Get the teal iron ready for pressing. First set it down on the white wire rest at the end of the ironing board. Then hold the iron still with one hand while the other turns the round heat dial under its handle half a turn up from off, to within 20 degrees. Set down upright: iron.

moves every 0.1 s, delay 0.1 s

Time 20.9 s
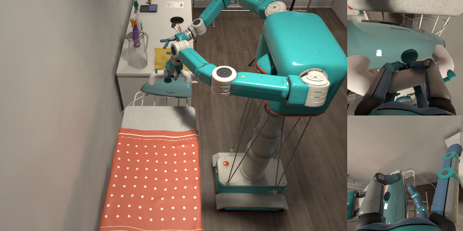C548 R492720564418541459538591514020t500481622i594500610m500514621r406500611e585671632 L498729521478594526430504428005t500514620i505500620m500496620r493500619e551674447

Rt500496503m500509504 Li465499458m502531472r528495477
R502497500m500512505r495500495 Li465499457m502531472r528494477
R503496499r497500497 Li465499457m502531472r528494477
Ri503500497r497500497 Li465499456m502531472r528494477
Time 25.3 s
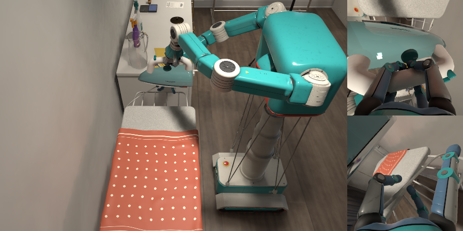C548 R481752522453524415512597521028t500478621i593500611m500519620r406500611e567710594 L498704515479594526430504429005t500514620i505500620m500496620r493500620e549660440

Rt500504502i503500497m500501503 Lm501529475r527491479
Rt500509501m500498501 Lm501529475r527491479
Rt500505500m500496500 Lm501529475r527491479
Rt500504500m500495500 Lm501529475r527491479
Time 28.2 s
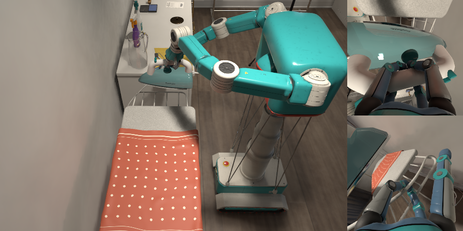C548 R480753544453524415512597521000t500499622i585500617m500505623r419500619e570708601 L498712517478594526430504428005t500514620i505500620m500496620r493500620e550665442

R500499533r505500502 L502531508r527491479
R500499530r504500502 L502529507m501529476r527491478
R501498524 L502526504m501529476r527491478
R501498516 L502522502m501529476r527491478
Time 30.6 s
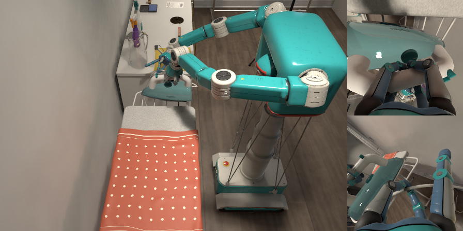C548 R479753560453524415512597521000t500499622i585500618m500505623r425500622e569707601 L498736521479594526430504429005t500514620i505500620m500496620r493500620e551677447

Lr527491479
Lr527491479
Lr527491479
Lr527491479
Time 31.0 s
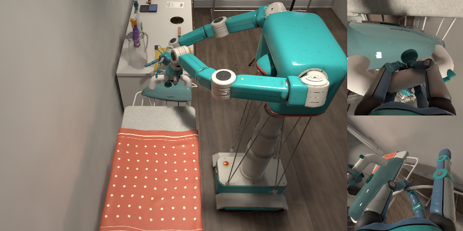C548 R479753560453524415512597521000t500499622i585500618m500505623r425500622e569707601 L498736521479594526430504429005t500514620i505500620m500496620r493500620e551677447

Lr527491479
Lr527491479
Lr527491479
Lr527491479
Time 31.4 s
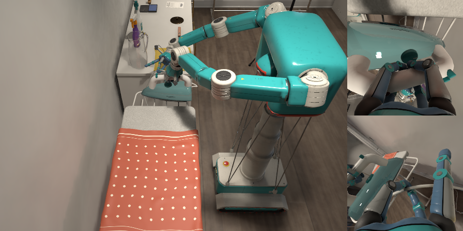C548 R479753560453524415512597521000t500499622i585500618m500505623r425500622e569707601 L498736521479594526430504429005t500514620i505500620m500496620r493500620e551677447

Lr527491479
Lr527491479
Lt500485492r527491479
Lr527491479
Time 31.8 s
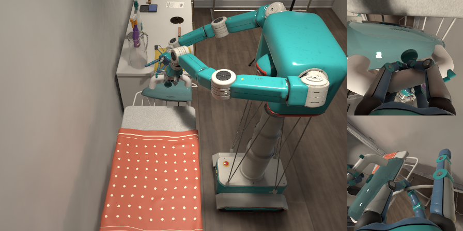C548 R479753560453524415512597521000t500499622i585500618m500505623r425500622e569707601 L498736521479594526430504429005t500514620i505500620m500496620r493500620e551677447

Lr527491479
Lt500484491r527491479
Lr527491479
Lr527491479
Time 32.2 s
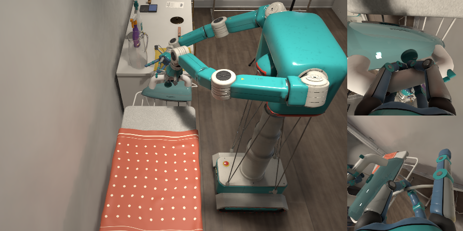C548 R479753560453524415512597521000t500499622i585500618m500505623r425500622e569707601 L498736521479594526430504429005t500514620i505500620m500496620r493500620e551677447

Lr527491479
Lr527491479
Lr527491479
L502499500r527491479
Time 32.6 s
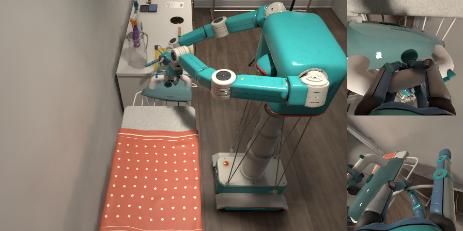C548 R479753560453524415512597521000t500499622i585500618m500505623r425500622e569707601 L498736521479594526430504429005t500514620i505500620m500496620r493500620e551677447

L502507500r527491479
L502511499r527491479
L502509499r527491479
Rt500522481i501500499m500466468r497500499 L502505499r527491479
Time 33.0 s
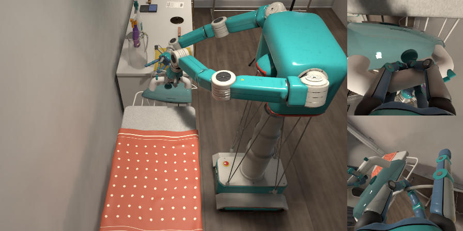C548 R479753560453524415512597521000t500499622i585500618m500505623r425500622e569707601 L498740521479594526430504429005t500514620i505500620m500496620r493500620e552680448

Rt500510491i504500497m500479484r490500495 L502503499r527491479
Rt500492500i510500492m500502498r485500491 L502500500t500488494i467500460m500525481r523491483
Rt500484502m500514501r485500491 L502497500t500492496i470499468m500521485r520494487
R504497503502501499500t500490501i509500493m500511501r485500489 L501498500t500496498i483500487m500511494r510498495
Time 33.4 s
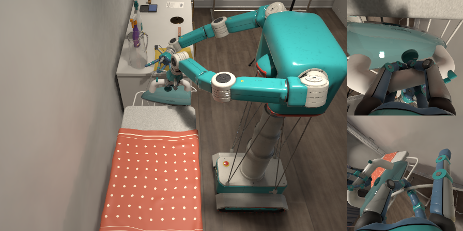C548 R479753560453524415512597521000t500494621i588500615m500506621r416500617e569707601 L498744520478594526430504429005t500514620i505500620m500496620r493500620e552681448

R508496507506502496500t500488502i506500495m500516502r486500488 L501497500t500499500i499500500m500501500r501500500
R513496512510503494500t500494500i505500495m500512500r489500490 L501495500t500501500i501500500m500499500r499500500
R515496514512503493500t500490500i503500497m500516500r491500491 L500493499m500501499r501500499
R515490512512506493500r493500492 L499490498500500499500m500501499r501500499
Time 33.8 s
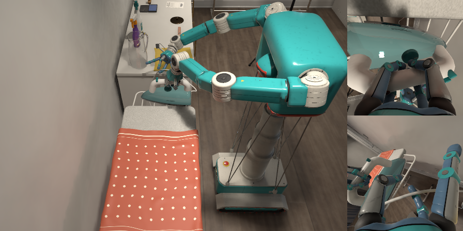C548 R482753563452534419517594529026t500481623i595500610m500520623r404500609e573703610 L498743521478594526430504429011t500517621i507500622m500493622r490500621e552681448

R515479508509510494500t500490500i503500497m500515499r495500495 L499488498
R514469502505514496500t500492500m500512499r497500497 L499485498499500498500t500508500i514500500m500486500r490500500
R512462496500517499500t500489500m500515498 L499483498499501498500t500520500i528500500m500471500r477500500
R509461491498519501500t500493500m500511499r500500499 L499485498t500531499i540500498m500458498r466500498
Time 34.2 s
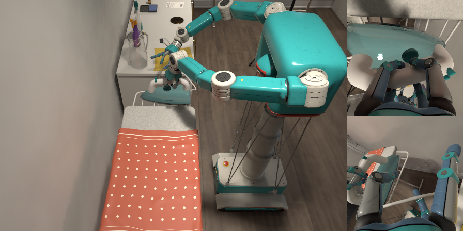C548 R487746567445548432530588538052t500471623i594500611m500536622r399500604e579689624 L497741520480595526430505429018t500522622i511500622m500490621r485500622e552680449

R508465488497519501500t500499500i502500498m500509500r501500501 L499489497t500530497i538500496m500459496r466500496
R508472486496519502500t500505500m500491502r503500503 Lt500515499i524500496m500480499r482500499
R508481484496519502500e496482498 L501499499t500500501i502500501m500499502r499500501
R508489483497519501500t500510500m500488501 Lt500485502i485500503m500515503r512500502
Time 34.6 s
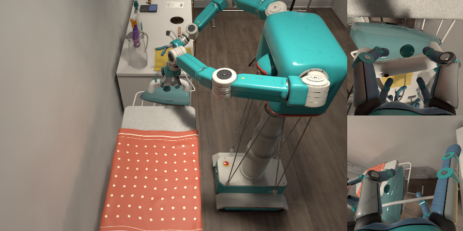C548 R490732563427544448537590525064t500467623i594500611m500544622r401500606e581673628 L496736519481595526429505429094t500555621i553500620m500448620r450500621e552677449

R508493481497519501500t500506500m500488500r502500502 Lt500484501i483500503r514500502
R508496482497517501500t500505500m500488500 Lt500488501i486500502m500513501r513500501
R506496487498514501500t500505500m500488500 Lt500489500i488500500m500512500r512500500
R504496493499509500500t500505500m500494500 Lt500489500i488500500m500512500r512500500
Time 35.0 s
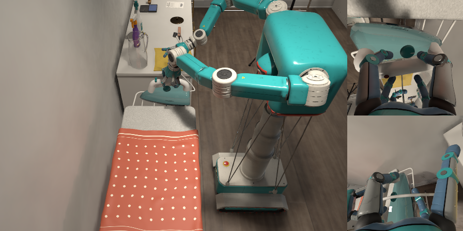C548 R493730555414541469540591510039t500475623i593500611m500527623r403500607e575673624 L496737519481595526430505429062t500538623i538500623m500463623r465500623e552677449

R502496496499504500500m500494500 Lt500488500i488500500m500512500r512500500
R500497498t500507498i502500498m500490496r502500502 Lt500488500m500511500r510500500
Rt500501500i503500497m500498499r501500500 Lt500501500i502500500m500505500r505500500
Rm500499500 Lt500491497i488500496m500511496r511500496
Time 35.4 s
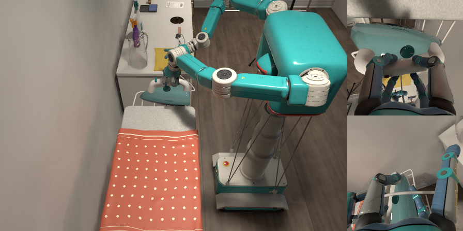C548 R494729554412540474540591508023t500482622i593500611m500518622r404500608e574674622 L496737519481595526430505429041t500528624i530500624m500474624r475500624e552677449

Rm500502502r500500499 Lt500479491i471500487m500527486r526500486
Rm500501501r498500498 Lt500469483i458500474m500538473r538500473
Lt500468481i457500471m500540470r540500470
Lm500539471
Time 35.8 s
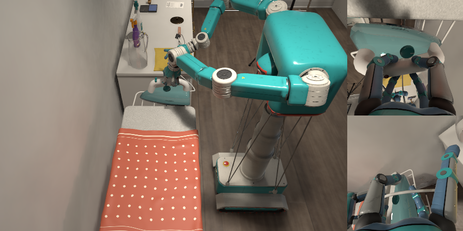C548 R494729554412540474540591507027t500480623i593500611m500521624r406500611e574674623 L496737519481595526430505429036t500527623i528500623m500477623r477500623e552677449

Rr497500496
Rr496500496
Rm500499499r496500495
Rm500498499r495500495
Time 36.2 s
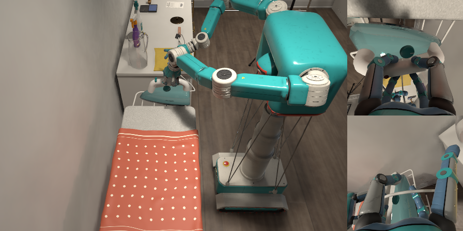C548 R494729554412540474540591507027t500480623i593500611m500521624r406500610e574674623 L496737519481595526430505429036t500526623i528500623m500477623r477500623e552677449

Rr495500494
Rr496500494
Rr496500494
Rr497500494
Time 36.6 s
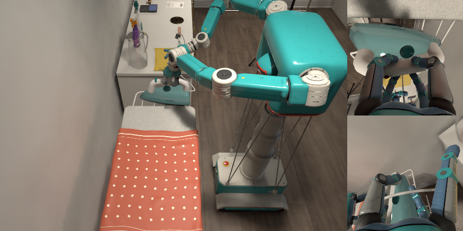C548 R494729554412540474540591507026t500480623i593500611m500520623r404500609e574674623 L496737519481595526430505429036t500526623i528500623m500477623r477500623e552677449

Rr497500494
Rr496500493
Rr495500493
Rr495500492
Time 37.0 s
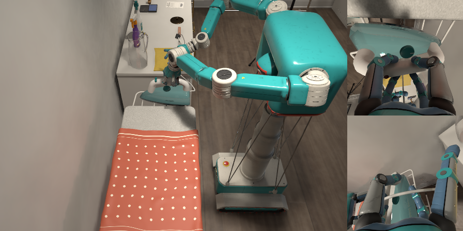C548 R494729554412540474540591507026t500480623i593500611m500520623r403500607e574674623 L496737519481595526430505429036t500526623i528500623m500477623r477500623e552677449

Rr495500492
Rr495500492
Rr495500491
Rr495500491
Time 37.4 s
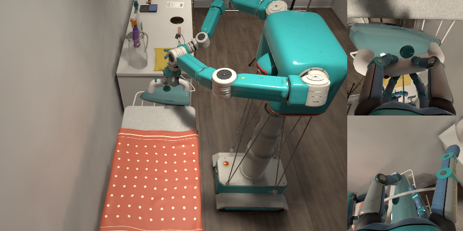C548 R494729554412540474540591507026t500480623i593500611m500520623r401500606e574674623 L496737519481595526429505429036t500526623i527500623m500477623r477500623e552677449

Rr495500491
Rr495500491
Rr495500491
Rr495500491
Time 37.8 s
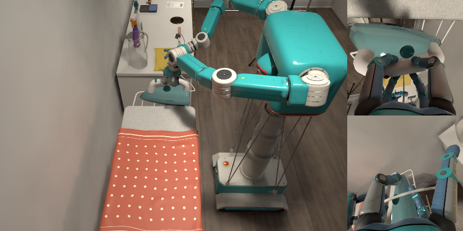C548 R494729554412540474540591507026t500480623i593500611m500519623r400500605e574674623 L496737519481595526429505429036t500526623i527500623m500477623r477500623e552677449

Rr495500491
R502498501501500499500t500495500m500505500r495500491
R502498503504500497500m500506500r495500491
R502498506508500495500t500493500m500509500r496500492
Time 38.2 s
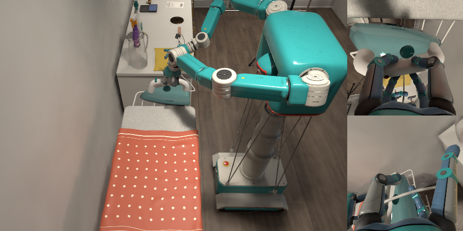C548 R494729554413542474541591509030t500478623i593500611m500521623r399500603e574672622 L496737519481595526429505429036t500526623i528500623m500477623r477500623e552677449

R502499510513500492500t500490500m500514500r496500493
R503500512515501491500t500494500m500511500r497500493
R503500512516501491500t500488500m500518499r497500493
R503500511516500490500t500494500m500512499r497500493
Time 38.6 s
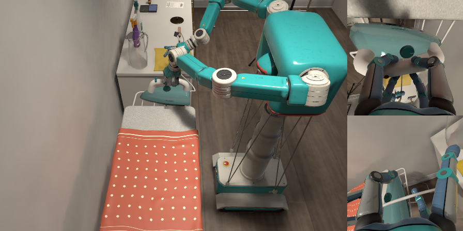C548 R494730558417553482549584522050t500469623i593500611m500532623r399500603e572664621 L496737519481595526429505429036t500526623i528500623m500477623r477500623e552677449

R503499511516500490500t500488500m500517498r497500494
R503500511516500490500t500493500m500511499r497500494
R503500511516500490500t500487500m500518498r497500493
R503499512516500491500t500493500m500512499r496500493
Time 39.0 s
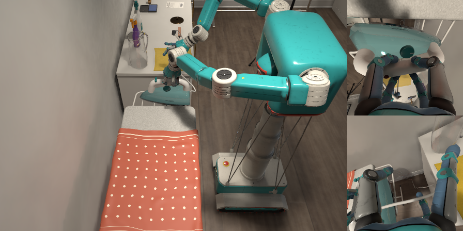C548 R495730563426567496560569540077t500458623i593500611m500548622r399500604e569654615 L496737519481595526429505429036t500526623i528500623m500477623r477500623e552677449

R503499511516500491500t500487500m500518498r496500493
R503500510514500492500t500493500m500510499r496500493
R502499507510500494500t500487500m500516498r496500493
R502497507506501496500t500487500m500515499r498500496
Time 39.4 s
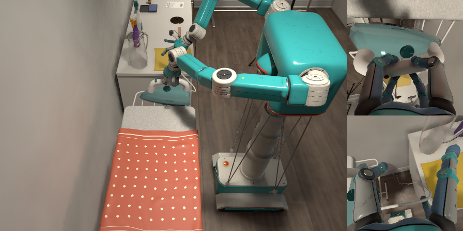C548 R496731568435575512568550554106t500445624i593500611m500564621r399500604e566648609 L496737519481595526429505429036t500526623i528500623m500477623r477500623e552677449

R504493509t500488500r500500498
R504491508499500501500t500497499m500502500r501500498
R503494502495500503500m500491503r503500502
R500496495491500505500t500508500m500487503r503500503
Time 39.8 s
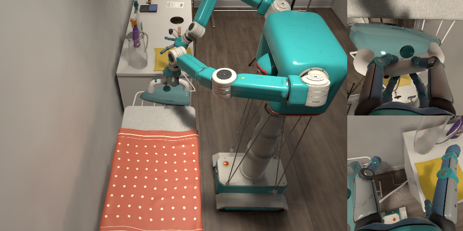C548 R497729571437576515569546556126t500432623i593500611m500578620r400500605e567645610 L496737519481595526429505429036t500526623i528500623m500477623r477500623e552677449

R499497491487500508500t500505500m500488502
R499496490485500509500t500510500m500487501
R499496490484500509500m500487500r499500499
R499496489484500510500t500506500m500488500
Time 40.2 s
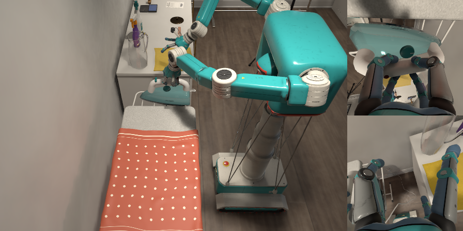C548 R497728568430571503564561547109t500440623i593500611m500563623r405500610e570649615 L496737519481595526429505429036t500526623i527500623m500477623r477500623e552677449

R499496489484500510500t500504500m500488500
R499496489484500510500t500504500m500487500
R499497489484500510500t500506500m500488500
R499499488485500510500t500508500m500488500
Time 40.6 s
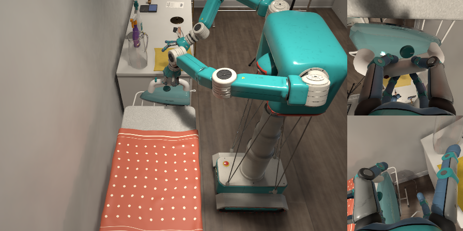C548 R495727562421559488554579530087t500447623i594500611m500548623r405500610e573657621 L496737519481595526429505429036t500526623i528500623m500477623r477500623e552677449

R498502486486500509500t500508500m500488500
R498504485488499507500t500508500m500488500
R499505487490499506500t500509500m500488500
R499503491493500505500t500512500m500488500
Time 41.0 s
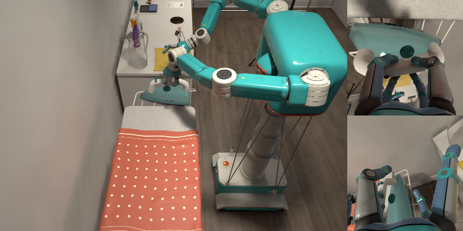C548 R494728556414546477544589513064t500457623i594500611m500534623r405500610e574669623 L496737519481595526430505429036t500526623i527500623m500477623r477500623e552677449

R500501495t500512500m500490500
R501500498499500501500t500512500m500495500
Rt500512500m500496500
Rt500506498i502500498m500490496r499500499
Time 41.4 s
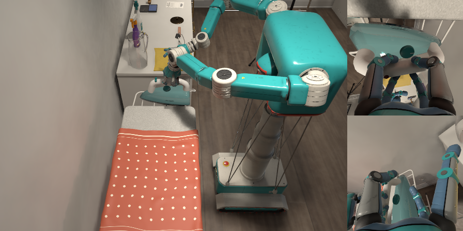C548 R494729554412540474540591507038t500471623i594500611m500522623r405500610e574674623 L496737519481595526429505429036t500526623i527500623m500477623r477500623e552677449

Rt500502500m500498500
R501498500t500505499m500494498
Rt500514495i500500499m500485492r501500500
Rt500501500i503500497m500502501r498500498
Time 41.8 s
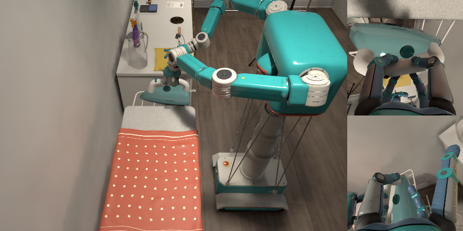C548 R494729553412540474540591507026t500478623i593500611m500517622r406500610e574674623 L496737519481595526429505429036t500526623i527500623m500477623r477500623e552677449

Rt500497502i502500498m500507503r497500497
Ri505500496r497500497
R500499501r497500497
hold
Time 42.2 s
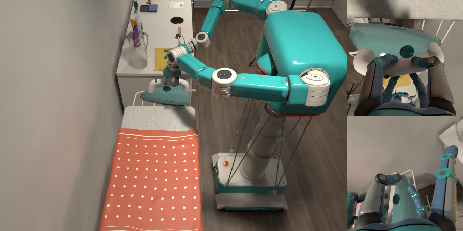C548 R494729553412540474540591507024t500480623i592500612m500517622r407500612e574674623 L496737519481595526429505429036t500526623i527500623m500477623r477500623e552677449

Rr495500495
hold
hold
Rm500501500r497500497
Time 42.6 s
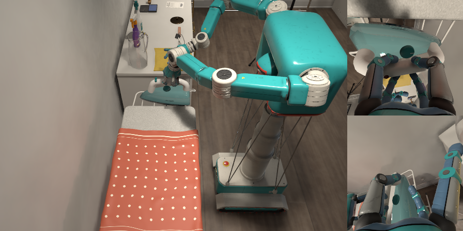C548 R493729554412540474540591507026t500480623i596500609m500519623r407500611e574674623 L496737519481595526429505429036t500526623i527500623m500477623r477500623e552677449

Rr497500497
hold
hold
hold
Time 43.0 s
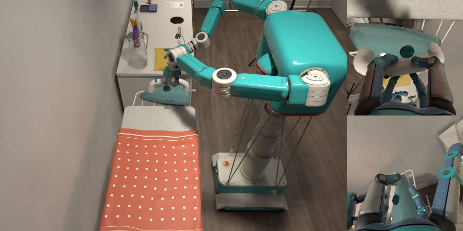C548 R493729554412540474540591507027t500480623i596500609m500520623r407500612e574674623 L496737519481595526429505429036t500526623i527500623m500477623r477500623e552677449

hold
hold
hold
hold
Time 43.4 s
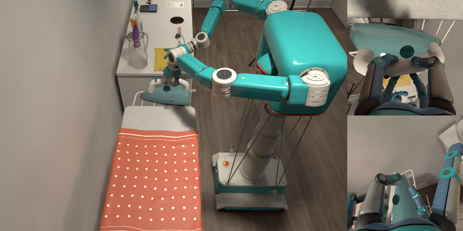C548 R493729554412540474540591507027t500480623i596500609m500520623r407500612e574674623 L496737519481595526429505429036t500526623i527500623m500477623r477500623e552677449

hold
hold
hold
hold
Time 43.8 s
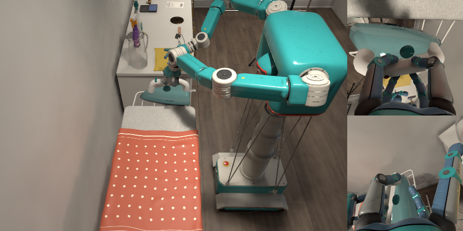C548 R493729554412540474540591507027t500480623i596500609m500520623r407500612e574674623 L496737519481595526429505429036t500526623i527500623m500477623r477500623e552677449

hold
hold
hold
R496511503
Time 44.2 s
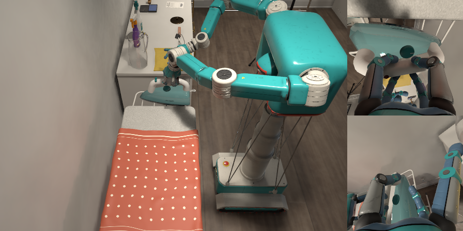C548 R493729554412540474540591507027t500480623i596500609m500520623r407500612e574674623 L496737519481595526429505429036t500526623i527500623m500477623r477500623e552677449

R490524505
R487532506
R486533505
R484528497
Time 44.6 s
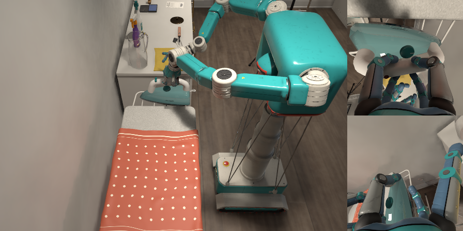C548 R489740556412540474540591507027t500480623i596500609m500520623r407500612e573684620 L496737519481595526429505429036t500526623i527500623m500477623r477500623e552677449

R482520486
R482511479
R485505477
R487501478
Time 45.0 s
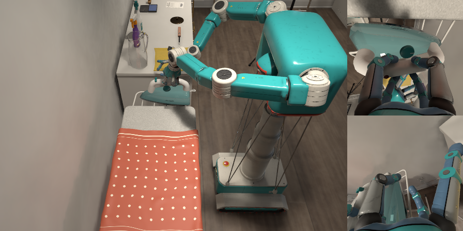C548 R481748549412540473540591507027t500480623i596500609m500520623r407500612e568690610 L496737519481595526429505429036t500526623i527500623m500477623r477500623e552677449

R490501480
R497506487e493504486
R504511494
R508508496
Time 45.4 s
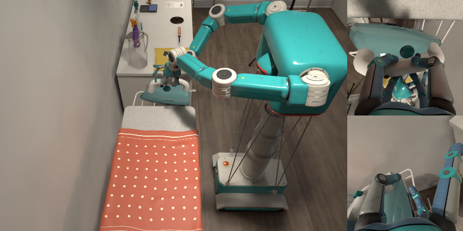C548 R478750542412540474540591507027t500480623i596500609m500520623r407500612e565691605 L496737519481595526429505429036t500526623i527500623m500477623r477500623e552677449

R510503496r495500495
R512502499r495500495
R513502503
R513503506r490500491
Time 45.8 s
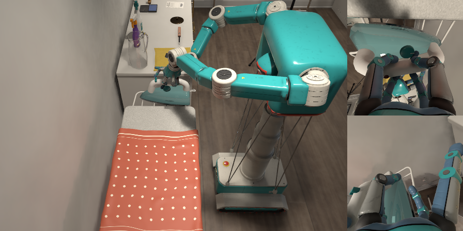C548 R480752542412540475540592505027t500480623i596500609m500520623r412500616e565693605 L496737519481595526429505429036t500526623i528500623m500477623r477500623e552677449

R513503508r488500489
R514503507r486500488
R513502505r485500487
R506500504r484500486
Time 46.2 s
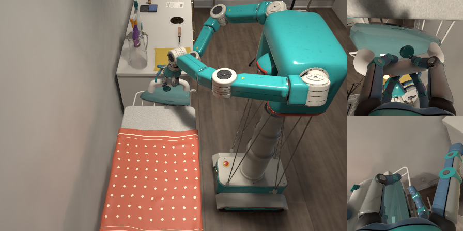C548 R483752546412540475540592504027t500480623i596500609m500520623r414500617e568693609 L496737519481595526430505429036t500526623i528500623m500477623r477500623e552677449

R499498503r484500485
R495492502r484500485
R494487500r487500486
R492489495r488500487
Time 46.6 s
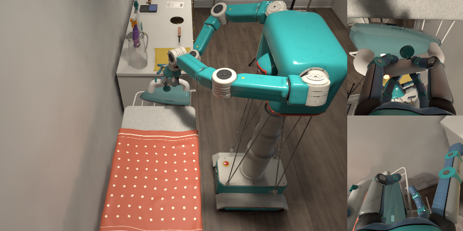C548 R482751548412540474540591506027t500480623i596500609m500520623r406500611e568691610 L496737519481595526429505429036t500526623i528500623m500477623r477500623e552677449

R490494492r499500498
R491498488r503500503
R493500487r504500504
R499505490
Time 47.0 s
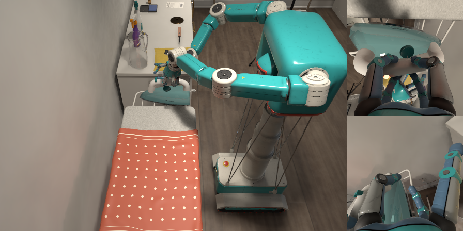C548 R478749545412540474540591507027t500480623i596500609m500520623r401500606e565690607 L496737519481595526429505429036t500526623i527500623m500477623r477500623e552677449

R504510495
R508508497
R511505496
R513504499
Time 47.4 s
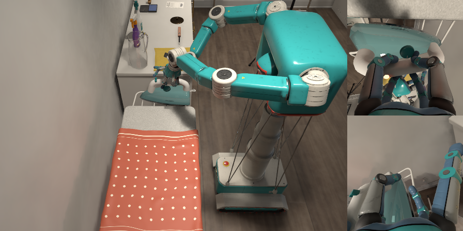C548 R478751542412540474540592506027t500480623i596500609m500520623r407500611e565693604 L496737519481595526430505429036t500526623i528500623m500477623r477500623e552677449

R513504503r495500495
R513505506
R513505507r491500492
R515505507r489500490
